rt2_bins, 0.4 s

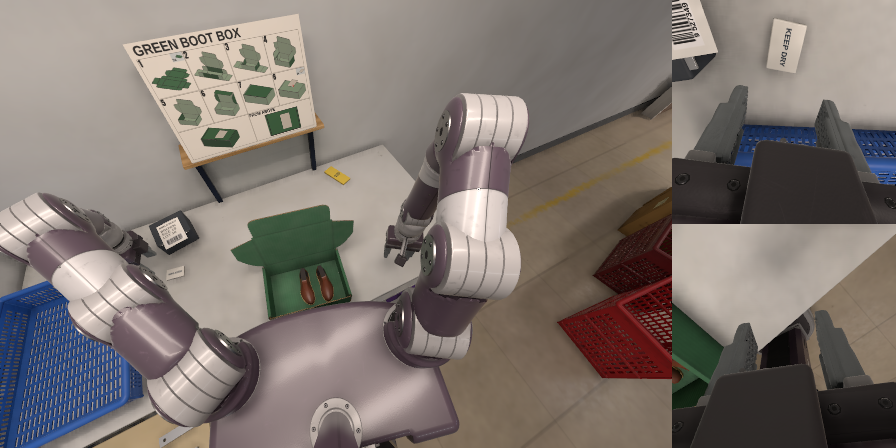R 300 -265 147, 0 0 -100, -35 -94 0, 54. L 438 510 113, -1 -1 -100, -99 -12 1, 62. Base. Head -11 57. Camera 11 -13 839, 53 -11 -84, -20 -98 0

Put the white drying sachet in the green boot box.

0 128 128 128 128 128 128 110 131 115 94 128 128 126 87 128 128 128 128 128
